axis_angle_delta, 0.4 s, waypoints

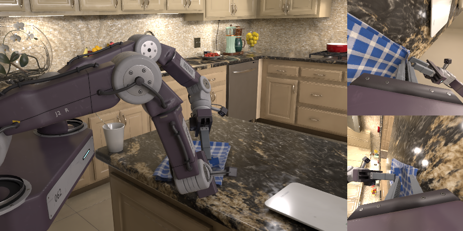R 480 183 44, 21 89 -41, 30 -46 -84, 30. L 481 256 60, 6 -71 -70, 6 -70 71, 5. Camera 409 -694 480, -3 96 -28, 100 2 -3

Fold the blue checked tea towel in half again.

right position: -2.7 1.6 -0.1; rotation: 0.25 0.86 0.44 13.1
left position: -0.1 0.2 0.2; rotation: -0.99 -0.12 0.06 6.8; gripper: 0.0
